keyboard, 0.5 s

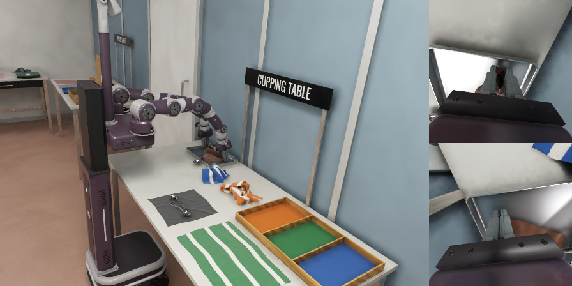R 121 854 1947, 21 97 14, -83 25 -50, 6. L -15 852 2154, 7 100 5, 85 -9 53, 21. Base. Camera 885, 2 36 93, 100 -6 0

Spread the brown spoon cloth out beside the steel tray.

R> x2 L> d3 f17 w4 i1 l1 z4
